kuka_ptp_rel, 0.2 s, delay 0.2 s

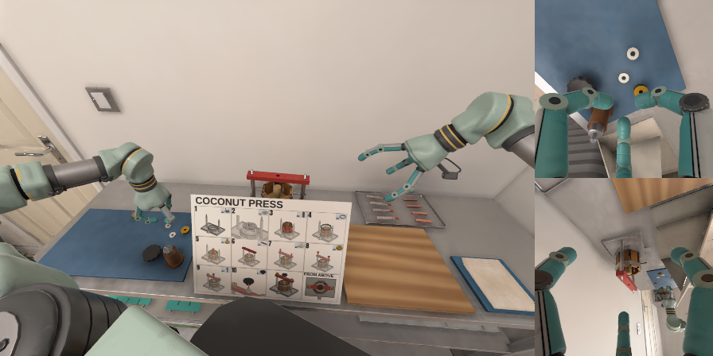R joints 90 23 -75 60 -101 99 37, 629 -63 284, 0 56 -83, -86 42 28, 130, tips 0 -73 147, 63 36 147, -63 36 147. L joints 101 93 -114 110 -123 94 12, 322 530 108, 0 0 -100, 93 37 0, 30, tips 0 24 132, 20 -12 132, -20 -11 132. Torso joints 441. Base. Head 26 40. Camera 102 39 636, 69 33 -65, 44 -90 0

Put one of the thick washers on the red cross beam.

R: PTP_REL {A1 0.00, A2 0.08, A3 0.03, A4 0.19, A5 -0.01, A6 -0.03, A7 0.12}
R: GRIP(129.3)
L: PTP_REL {A1 -1.05, A2 -0.36, A3 -0.44, A4 -0.28, A5 0.28, A6 -1.85, A7 0.93}
L: GRIP(30.9)
